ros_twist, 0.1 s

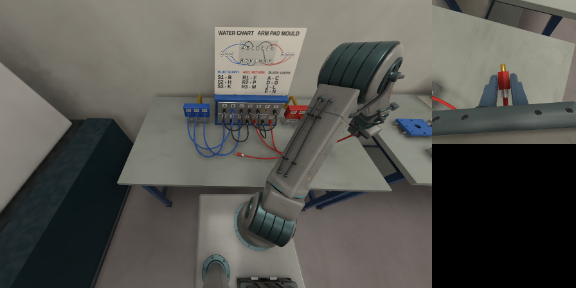R 423 -508 1013, 21 -54 -82, -93 -37 0, 19. Base. Head 0 55. Camera -4 150 1536, 57 0 -82, 0 -100 0

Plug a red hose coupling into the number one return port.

twist: {linear: {x: 0.016, y: -0.018, z: 0.017}, angular: {x: -0.01, y: 0.03, z: 0.11}}
gripper: {position: 0.000}
cmd_vel: {linear: {x: 0.000, y: 0.000}, angular: {z: 0.00}}
head: {pan: 0.00, tilt: 0.00}
